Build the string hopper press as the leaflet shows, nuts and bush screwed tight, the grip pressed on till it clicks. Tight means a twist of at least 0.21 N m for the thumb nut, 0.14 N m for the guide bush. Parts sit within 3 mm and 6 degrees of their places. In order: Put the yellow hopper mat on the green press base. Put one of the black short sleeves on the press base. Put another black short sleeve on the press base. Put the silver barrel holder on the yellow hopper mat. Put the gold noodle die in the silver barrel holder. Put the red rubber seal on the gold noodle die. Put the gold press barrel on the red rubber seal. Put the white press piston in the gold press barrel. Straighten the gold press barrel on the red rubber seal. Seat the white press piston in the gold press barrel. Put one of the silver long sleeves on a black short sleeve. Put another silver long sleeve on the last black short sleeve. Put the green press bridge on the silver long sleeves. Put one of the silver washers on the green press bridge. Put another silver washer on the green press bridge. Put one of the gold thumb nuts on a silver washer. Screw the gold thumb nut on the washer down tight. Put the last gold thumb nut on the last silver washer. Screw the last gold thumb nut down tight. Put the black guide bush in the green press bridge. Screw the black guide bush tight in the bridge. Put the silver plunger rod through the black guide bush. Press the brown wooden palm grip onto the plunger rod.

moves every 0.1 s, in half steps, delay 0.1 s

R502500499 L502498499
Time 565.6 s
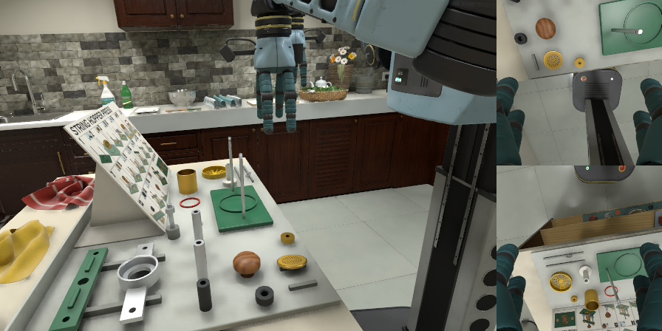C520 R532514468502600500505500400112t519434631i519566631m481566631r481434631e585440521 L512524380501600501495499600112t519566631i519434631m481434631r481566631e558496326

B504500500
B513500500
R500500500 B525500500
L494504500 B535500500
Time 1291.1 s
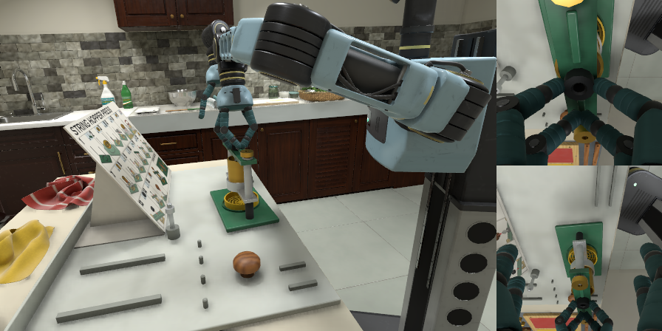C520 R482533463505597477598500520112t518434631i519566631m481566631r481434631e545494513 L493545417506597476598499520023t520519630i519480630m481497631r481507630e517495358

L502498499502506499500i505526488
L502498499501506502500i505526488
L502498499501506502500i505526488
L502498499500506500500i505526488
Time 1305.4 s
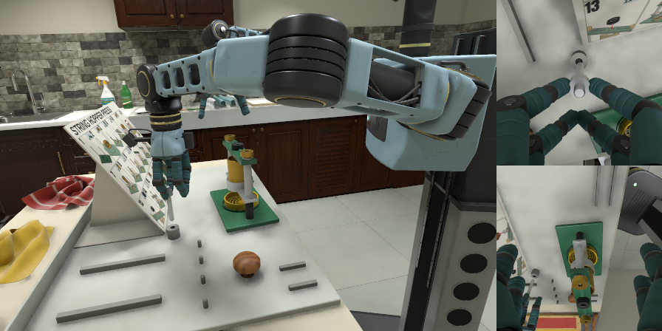C520 R481533462505597477598500520112t518434631i519566631m481566631r481434631e545493514 L460561389501600500504500600014t519515631i519485631m481493631r481504631e520500341

L515420515
L516416514
L519418515
L526422520
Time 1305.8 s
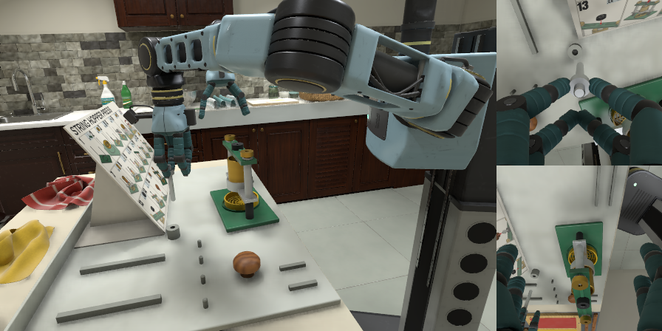C520 R482533462505597477598500520112t518434631i519566631m481566631r481434631e545493514 L462547392501600501504499600014t519515631i519485631m481493631r481504631e521494342

L537428527
L543430534
L548434536
L548438536
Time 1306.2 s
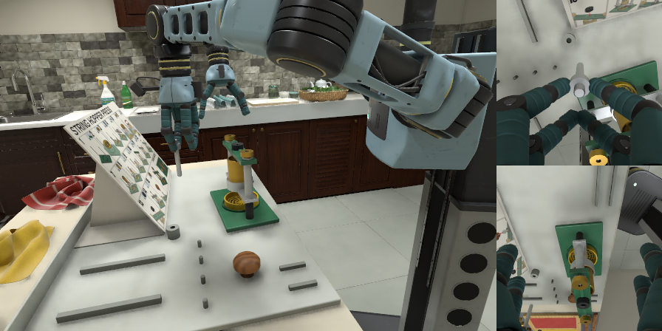C520 R482533462505597477598500520112t518434631i519566631m481566631r481434631e545493514 L467536395501600501504499600014t519515631i519485631m481493631r481504631e522491343

L550444538i500520491e511470518
L553452541
L557462546
L559472548
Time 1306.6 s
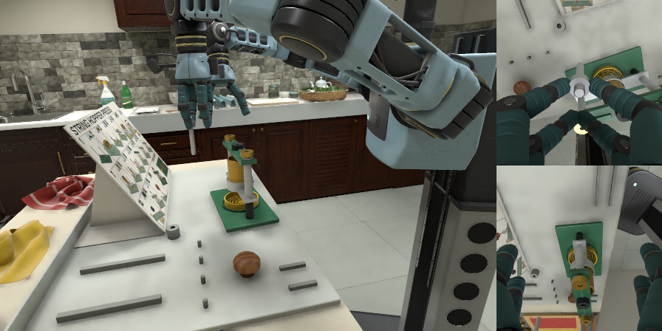C520 R482533462505597477598500520112t518434631i519566631m481566631r481434631e545493514 L475527402501600500504500600014t519515631i519485631m481493631r481504631e524486345

L564484550
L567492552
L567498552
L564500550
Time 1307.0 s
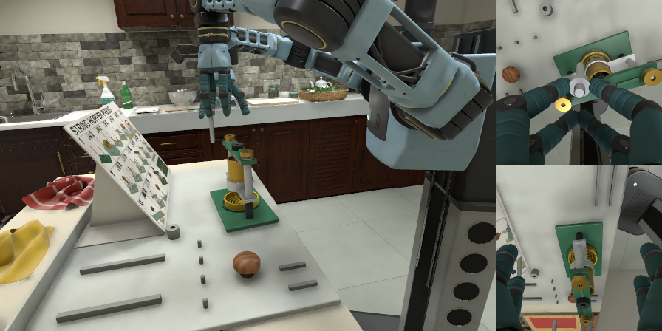C520 R482533463505597477598500520112t518434631i519566631m481566631r481434631e545493514 L485523410501600500504500600014t519515631i519485631m481493631r481504631e525483347

L559502548
L549504540
L532508526
L518512514
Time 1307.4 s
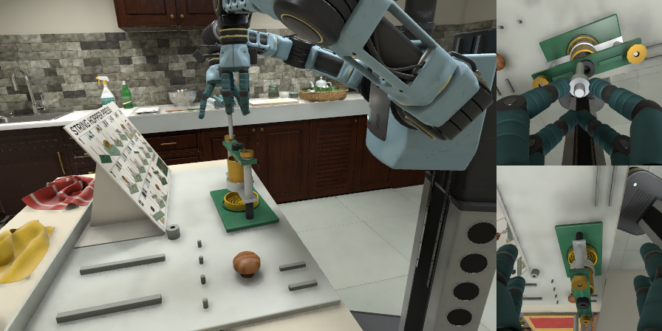C520 R482533463505597477598500520112t518434631i519566631m481566631r481434631e545493514 L494524419501600500504500600014t519515631i519485631m481493631r481504631e526481350

hold
L504506501
hold
hold
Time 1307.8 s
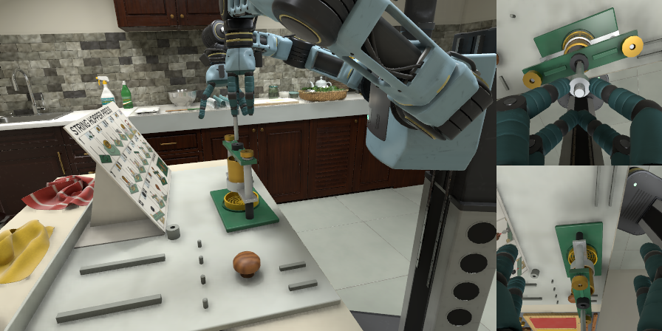C520 R482533463505597477598500520112t518434631i519566631m481566631r481434631e545493514 L496525420501600500504500600014t519515631i519485631m481493631r481504631e525481351

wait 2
L501502498e501496502
L503506497
L503510497
L504512499
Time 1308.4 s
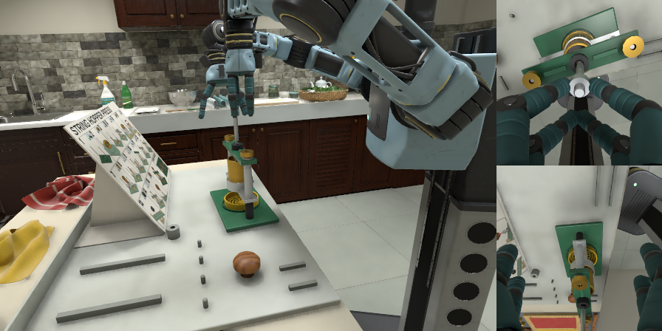C520 R482533463505597477598500520112t518434631i519566631m481566631r481434631e545493514 L496526420501600500504500600014t519515631i519485631m481493631r481504631e525481350

L502514499
L502514499
L502512499
L502512499
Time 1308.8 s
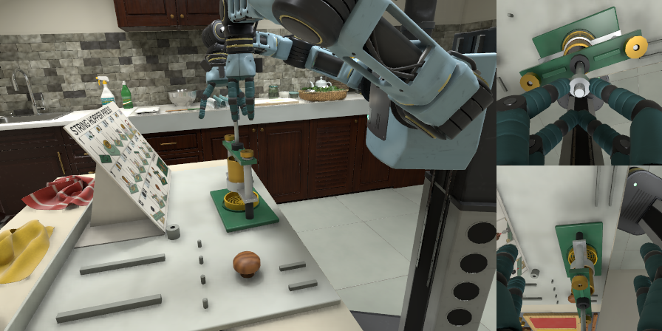C520 R482533463505597477598500520112t518434631i519566631m481566631r481434631e545493514 L497528420501600500504500600014t519515631i519485631m481493631r481504631e525481350

L504512499
L504512499
L504512501
L502512501
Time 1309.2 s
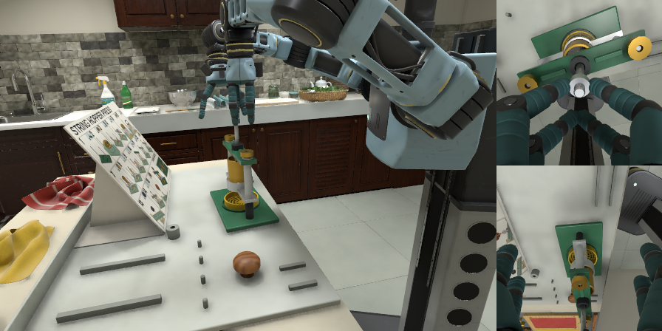C520 R482533463505597477598500520112t518434631i519566631m481566631r481434631e545493514 L497531420501600500504500600014t519515631i519485631m481493631r481504631e525482350

L502514501
L502514499
L502512499
L502512499
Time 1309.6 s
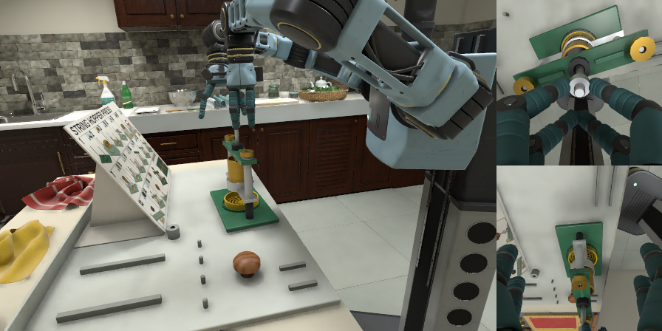C520 R482533463505597477598500520112t518434631i519566631m481566631r481434631e545493514 L497533420501600500504500600014t519515631i519485631m481493631r481504631e524483349

L502512499
L502512499
L502512499
L502512499
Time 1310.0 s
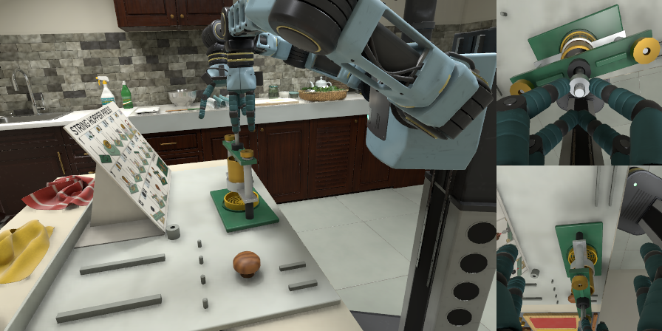C520 R482533463505597477598500520112t518434631i519566631m481566631r481434631e545493514 L497536420501600500504500600014t519515631i519485631m481493631r481504631e524484349

L501512498
L501512498
Lt500489496i500520490
hold
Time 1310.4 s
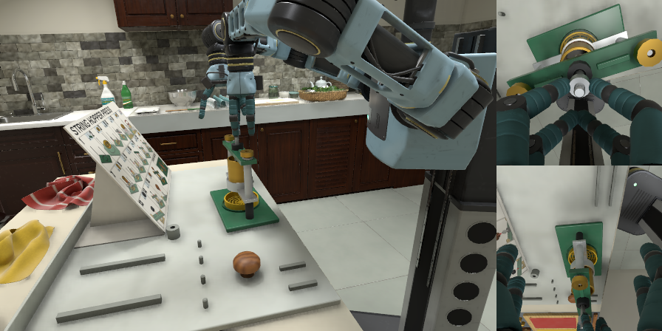C520 R482533463505597477598500520112t518434631i519566631m481566631r481434631e545493514 L496538420501600500504500600014t519515631i519485631m481493631r481504631e523485349

hold
hold
L504500501
L504504501
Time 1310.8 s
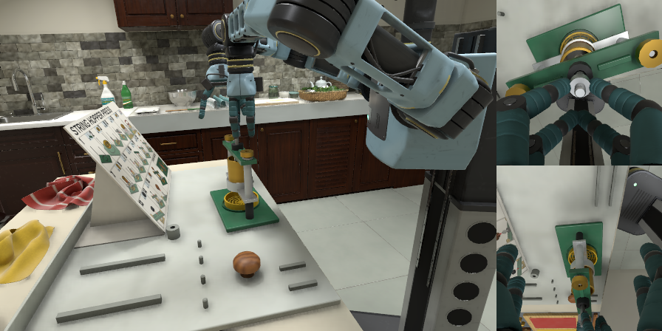C520 R482533463505597477598500520112t518434631i519566631m481566631r481434631e545493514 L496538420501600500504500600014t519516631i519486631m481493631r481504631e523485349

L504506501
L502506499
L502498499
hold
